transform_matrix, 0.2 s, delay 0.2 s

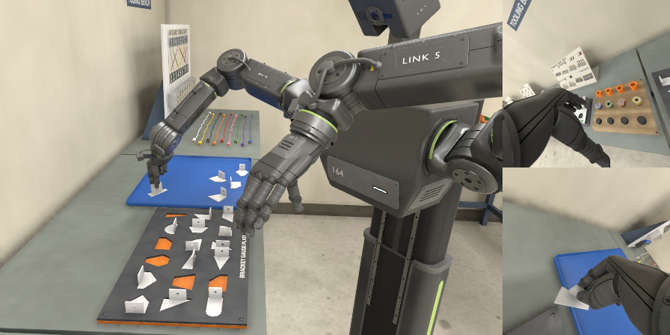R 365 -592 86, -2 4 -100, -5 -100 -3, 0, tips 13 32 104, 20 42 105, 6 44 105, -9 35 47, -18 35 43. L 459 116 324, 0 0 -100, -100 0 0, 81, tips 13 10 103, 18 -89 104, 3 -90 105, -11 -90 102, -24 -88 86. Base. Camera 756 485 571, -54 -77 -35, -82 56 4
right matrix: 0.998 -0.052 -0.024 0.365 -0.051 -0.998 0.036 -0.592 -0.026 -0.035 -0.999 0.086; gripper: 0.000; thumb: 0.013 0.032 0.104; index: 0.020 0.042 0.105; middle: 0.006 0.044 0.105; ring: -0.009 0.035 0.047; little: -0.018 0.035 0.043
left matrix: 0.003 -1.000 -0.002 0.459 -1.000 -0.003 0.000 0.116 0.000 0.002 -1.000 0.324; gripper: 0.081; thumb: 0.013 0.010 0.103; index: 0.018 -0.089 0.104; middle: 0.003 -0.090 0.105; ring: -0.011 -0.090 0.102; little: -0.024 -0.088 0.086
base: 0.000 0.000 0.000

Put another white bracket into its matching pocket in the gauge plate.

right matrix: 0.910 -0.413 -0.021 0.349 -0.411 -0.909 0.068 -0.547 -0.048 -0.053 -0.997 0.087; thumb: 0.014 0.045 0.099; index: 0.018 0.036 0.103; middle: 0.005 0.039 0.102; ring: -0.009 0.036 0.047
left matrix: 0.003 -1.000 -0.001 0.459 -1.000 -0.003 -0.001 0.116 0.001 0.001 -1.000 0.324
